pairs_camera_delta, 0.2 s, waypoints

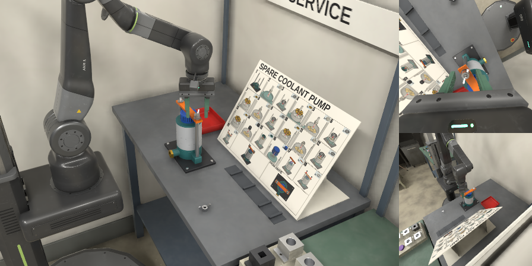R -8 -64 1299, 0 83 55, -100 0 0, 48. Base. Camera 873, 0 -83 -55

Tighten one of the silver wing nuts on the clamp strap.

position x=+0 y=+0 z=+0 rotation rx=+0.0 ry=+0.2 rz=-0.3 grip=-40
